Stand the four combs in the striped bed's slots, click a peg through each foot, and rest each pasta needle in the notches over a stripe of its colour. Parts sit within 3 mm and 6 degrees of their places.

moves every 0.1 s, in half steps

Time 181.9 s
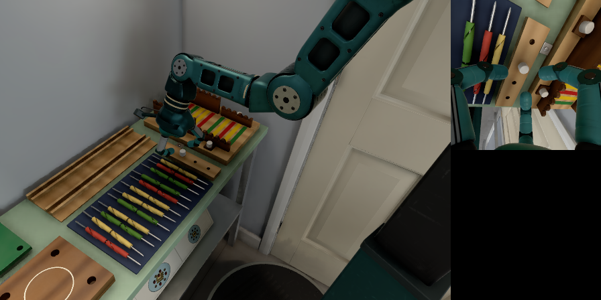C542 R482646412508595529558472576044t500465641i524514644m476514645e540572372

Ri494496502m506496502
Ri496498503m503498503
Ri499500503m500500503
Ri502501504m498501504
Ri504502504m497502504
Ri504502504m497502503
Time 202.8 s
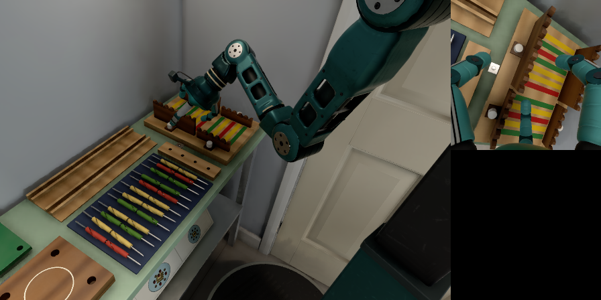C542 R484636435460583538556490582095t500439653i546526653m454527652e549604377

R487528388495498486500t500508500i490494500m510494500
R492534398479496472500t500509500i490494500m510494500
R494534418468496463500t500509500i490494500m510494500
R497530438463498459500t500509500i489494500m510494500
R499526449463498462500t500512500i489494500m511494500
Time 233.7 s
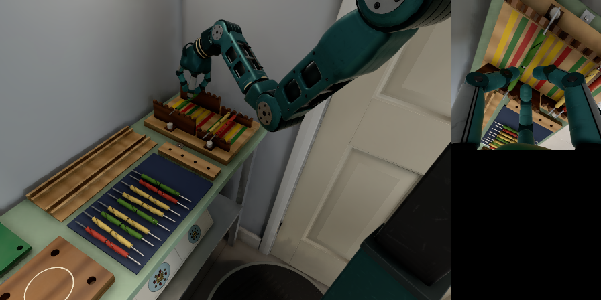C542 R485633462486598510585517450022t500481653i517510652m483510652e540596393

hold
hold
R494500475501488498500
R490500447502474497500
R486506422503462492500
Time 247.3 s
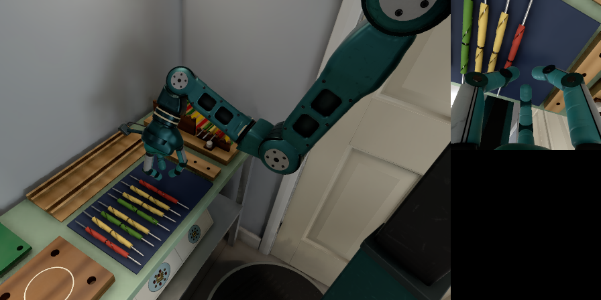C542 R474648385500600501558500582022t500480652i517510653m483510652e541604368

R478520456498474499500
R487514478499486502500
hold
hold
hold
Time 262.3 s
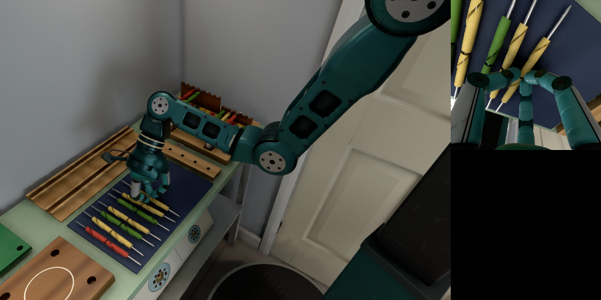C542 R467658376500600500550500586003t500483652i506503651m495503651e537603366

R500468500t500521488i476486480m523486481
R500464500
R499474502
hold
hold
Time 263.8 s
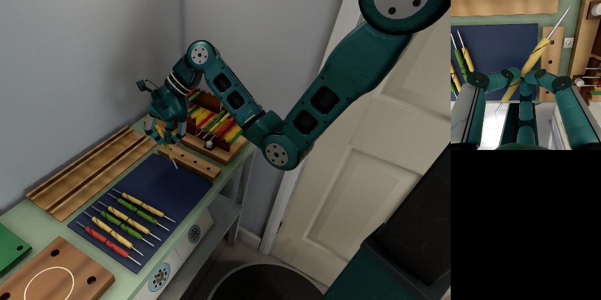C542 R475634406490599506590507543003t500483652i506503651m495503651e544604371

R532502604502556514500
R530502603499558514500
R529500605499556514500
R529500607498556516500
R531498611498556516500t500521489
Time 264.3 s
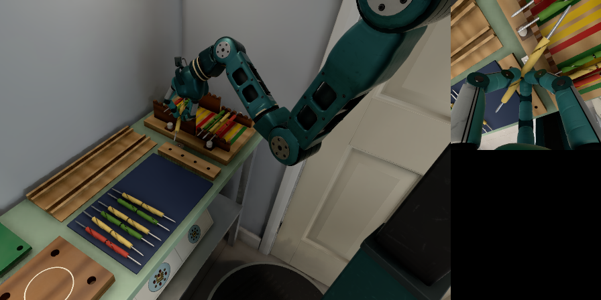C542 R483634433481598511598520495003t500483652i506503651m495503651e548604375

R530500613496554515500
R526504612496550515500
R520518596496542515500
R516532572497530510500
R509538537499516504500
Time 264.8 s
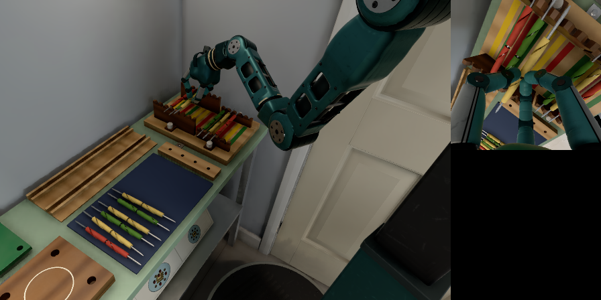C542 R489637458474595516585530457003t500483652i506503651m495503651e548602384

R503534512502506501500
R500522500
hold
R498502499
hold
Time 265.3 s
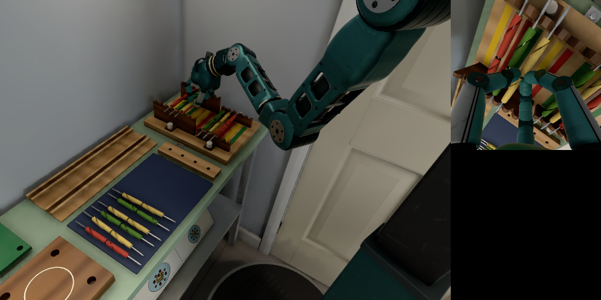C542 R489642460474595517584531455003t500483652i506503651m495503651e548602384

hold
hold
R498500499
hold
R498500499
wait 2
Rt500519490i478488483m521488484
Rt500511495i491495492m509495493
Rt500501500i505503500m494503500
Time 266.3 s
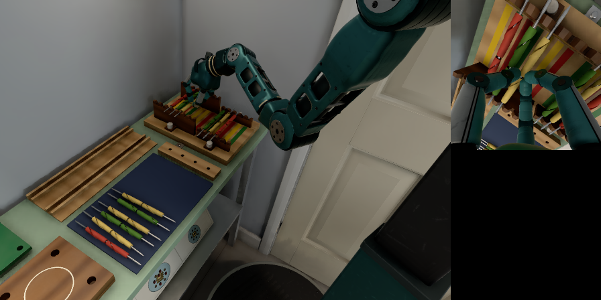C542 R489642460474595517584531455004t500483652i506503651m495503651e548602383

Rt500498501i511506502m489507502
Ri510506502
Rt500498500i509505502m491505502
Ri503502500m496502500
Rm499501500
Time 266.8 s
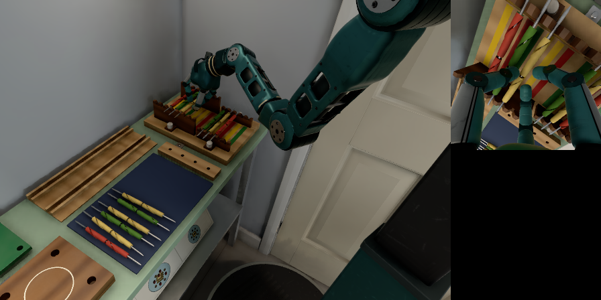C542 R489642460474595517584531455023t500480652i517510653m483510652e548602383

hold
Rt500501500
hold
hold
R500498500
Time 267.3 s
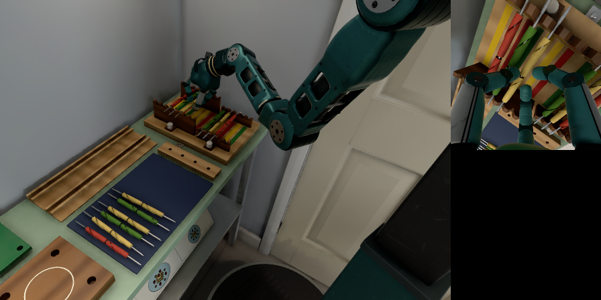C542 R489642460474595517584531455022t500481652i517510652m483510652e548602383

R500494500
R503484500
R504476498
R505468496t500499500
R505462496
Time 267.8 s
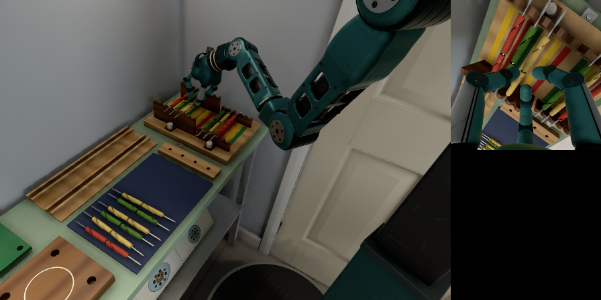C542 R490637459474595517584531455022t500481652i517510652m483510652e548602384

R505466496
hold
R500496500
hold
hold
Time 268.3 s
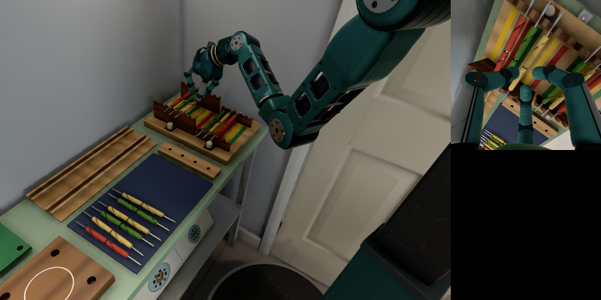C542 R490633459474595517584531455023t500480652i517510652m483510652e548601384

R492498474502490497500
R484496445503478492500
R474502415504464488500
R469508399506454485500
R464514388506446482500
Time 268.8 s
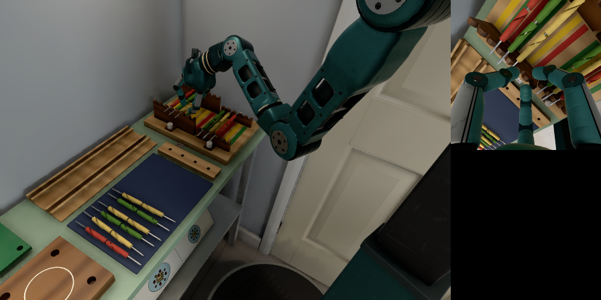C542 R486634444478596515594525476023t500480652i517510652m483510652e548603378

R462516388506442482500
R462518394503442482500
R466520396502442484500
R466520399499440484500
R468522400499440484500
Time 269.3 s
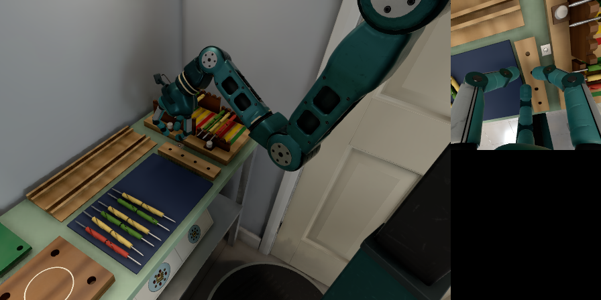C542 R476639414488599509594509532023t500480652i517510652m483510652e546604371

R469522399498440486500
R468524396497440488500
R468526390497440488500
R467528387497442488500
R468526390496446489500
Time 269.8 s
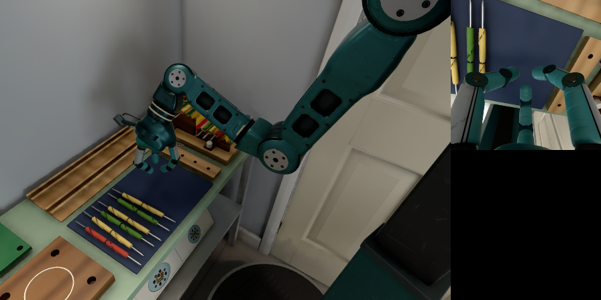C542 R468646386496600504566499575023t500480652i517510652m483510652e540604368

R469524399493452492500
R477524418495464494500
R485522441495474496500
R492514471497488498500
R497506490
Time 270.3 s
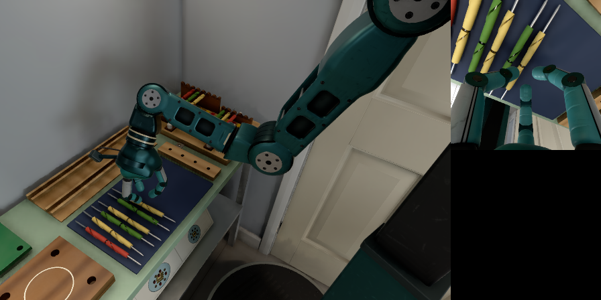C542 R464651370500600501546499589023t500480652i517510652m483510652e534602365

hold
hold
hold
hold
R500518503
R501536506
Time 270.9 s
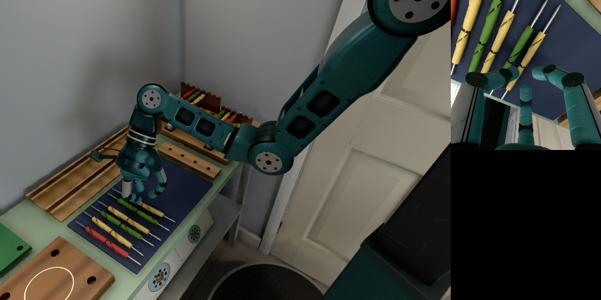C542 R464651370500600500546500589023t500480652i517510652m483510652e534602365

R501542506500498500500
R499534504
R499522504
R501512506
R502504504
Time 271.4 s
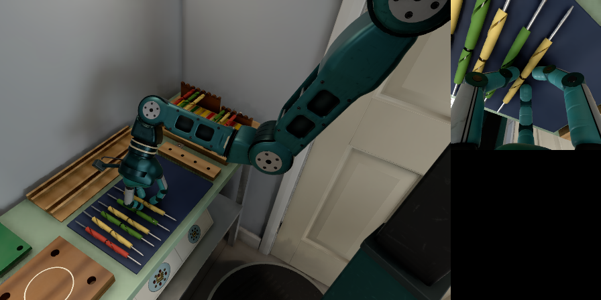C542 R464659371500600500545500589022t500480652i517510652m483510652e534602366

hold
hold
Rt500502500i498499500m502499500
Rt500504500i497498500m504498500
hold
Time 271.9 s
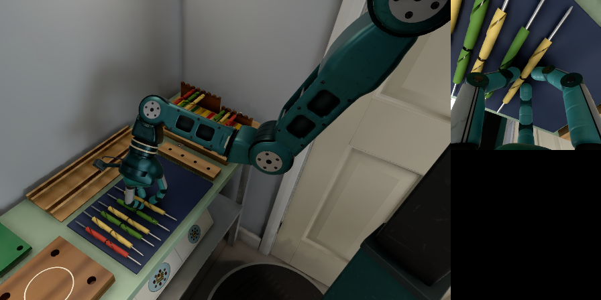C542 R464659371500600500545500589019t500482652i516509652m485509652e535602366

Rt500499500i496498500m504498500
Rt500499500i496498500m499500500
Ri496498500
Ri496498500
Ri495497500
hold
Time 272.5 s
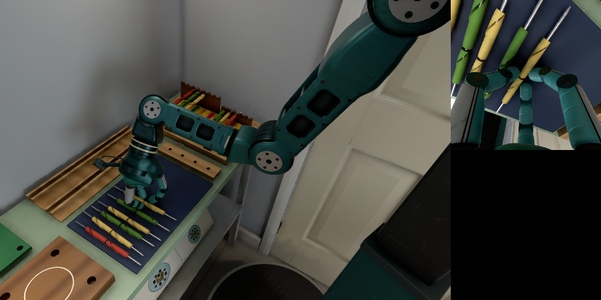C542 R464659372500600500545500589017t500481653i512507653m485508652e535602366

Ri495497500
Ri495497499
R504506498498500499500i494497499
R502506497t500506498i493496496m506497498
Rt500516493i482490488m517490490
